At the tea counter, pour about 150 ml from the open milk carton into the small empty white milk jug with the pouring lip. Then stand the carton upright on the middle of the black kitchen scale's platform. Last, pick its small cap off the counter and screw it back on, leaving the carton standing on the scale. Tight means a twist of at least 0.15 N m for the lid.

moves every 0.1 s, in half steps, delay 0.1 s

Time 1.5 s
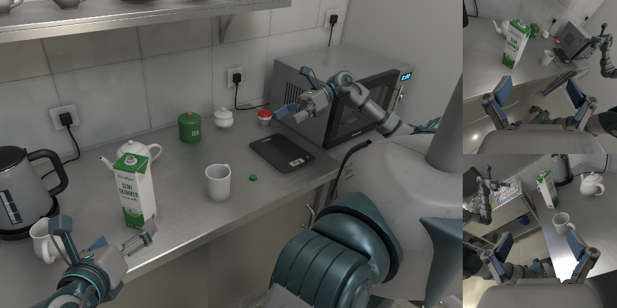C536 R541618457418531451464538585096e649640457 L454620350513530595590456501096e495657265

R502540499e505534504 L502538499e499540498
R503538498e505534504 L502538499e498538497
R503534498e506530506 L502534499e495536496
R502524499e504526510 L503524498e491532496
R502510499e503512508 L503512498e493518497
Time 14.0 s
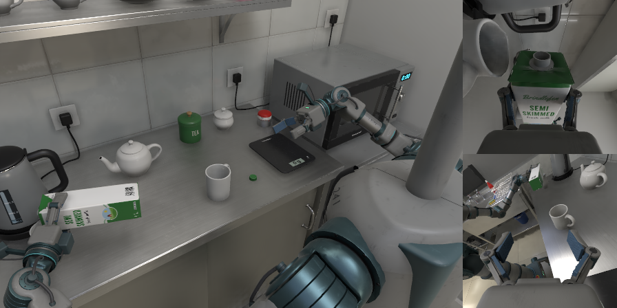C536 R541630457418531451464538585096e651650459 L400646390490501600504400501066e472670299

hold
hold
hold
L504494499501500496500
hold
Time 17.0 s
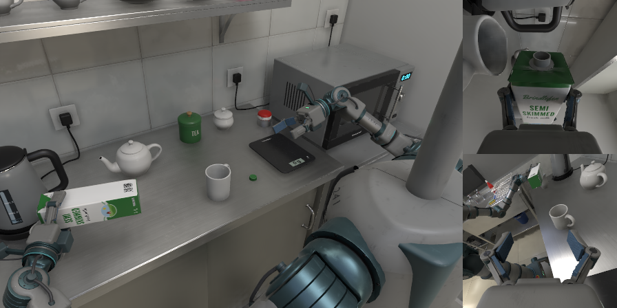C536 R541630457418531451464538585096e651650459 L400645390490499600498400499066e472670299

hold
hold
hold
hold
hold
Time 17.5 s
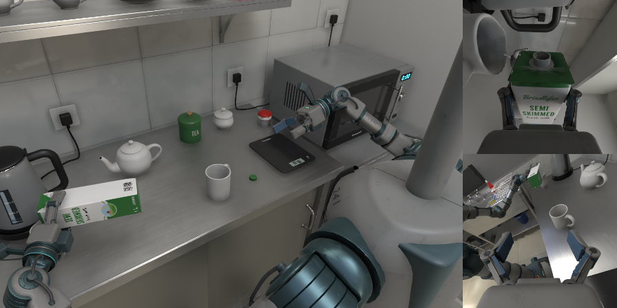C536 R541630457418531451464538585096e651650459 L400644391490499600497400499066e472670299

hold
hold
L501494498501500498500
L501492498501500496500
L504492499503500495500
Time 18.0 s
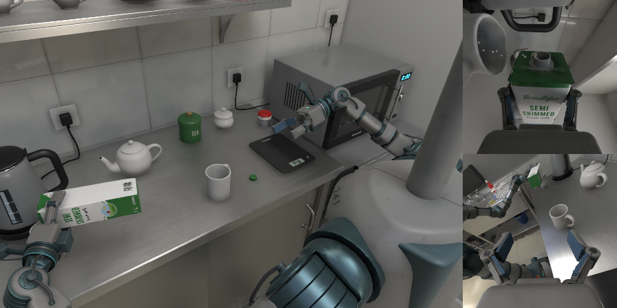C536 R541630457418531451464538585096e651650459 L400644390490499600497400499066e472670299

L506492500
L506492500501500496500
L506492498501500496500
L504492499
L504492501501500498500
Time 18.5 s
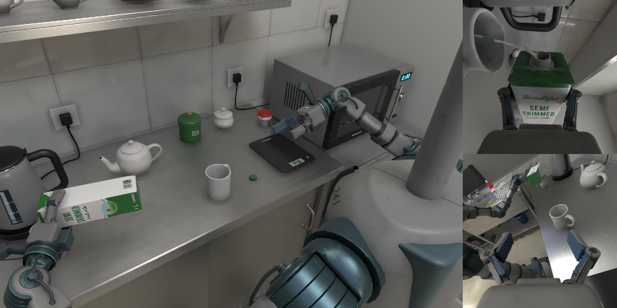C536 R541630458418531451464538585096e651650459 L401644391490499600494400498066e472670299

hold
L506494498501500498500
hold
L504494499501500498500
hold
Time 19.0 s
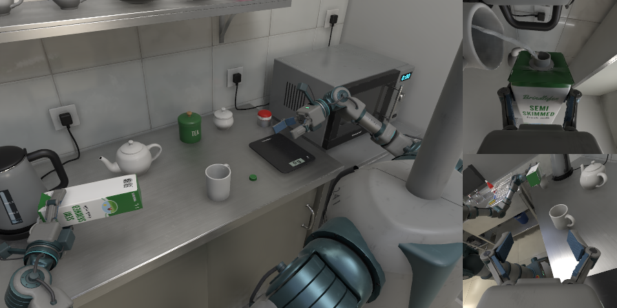C536 R541630457418531451464538585096e651650459 L401643391490498600493400498066e472670298

L504494499501500498500
L504494499
L504494499501500498500
hold
L504494499
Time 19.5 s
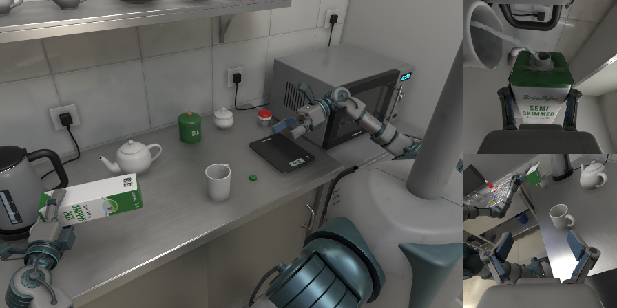C536 R541630457418531451464538585096e651650459 L401643391490498599492400497066e472670298

hold
hold
L504494499501500498500
hold
hold
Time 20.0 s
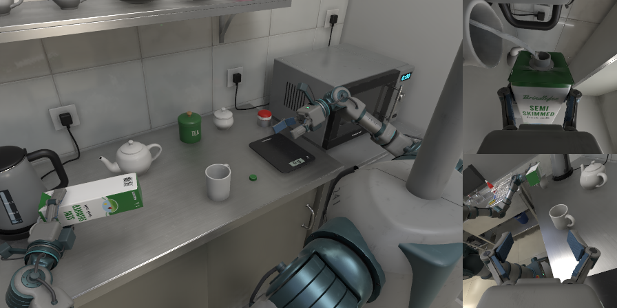C536 R541630457418531451464538585096e651650459 L402643391490498599491400497066e473671298

hold
hold
hold
hold
hold
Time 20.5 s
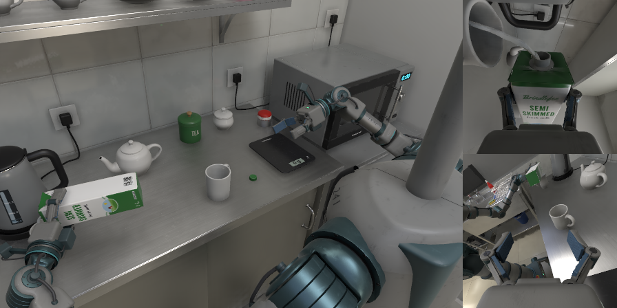C536 R541630457418531451464538585096e651650459 L402643391490498599491400497066e473671298

L504494499
hold
L504494499501500498500
hold
hold
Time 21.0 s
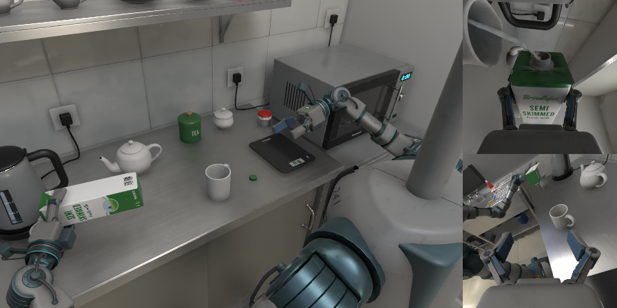C536 R541630457418531451464538585096e651650459 L402643391490497599490401497066e473671298

hold
hold
L502494499
hold
hold
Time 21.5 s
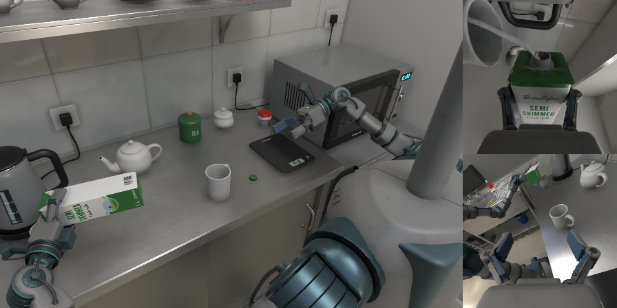C536 R541630457418531451464538585096e651650459 L402642391490497599490401496066e473671298

hold
hold
hold
hold
hold
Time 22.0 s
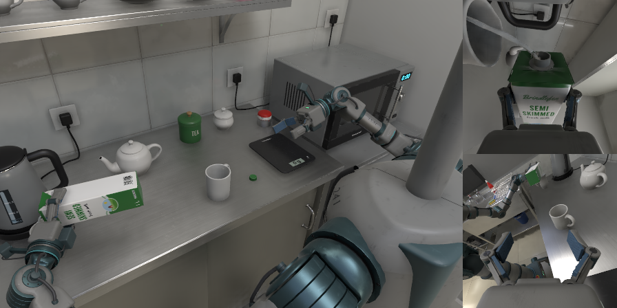C536 R541630457418531451464538585096e651650459 L402642391490497599490401496066e473671298

hold
hold
hold
L502494499499500498500
hold
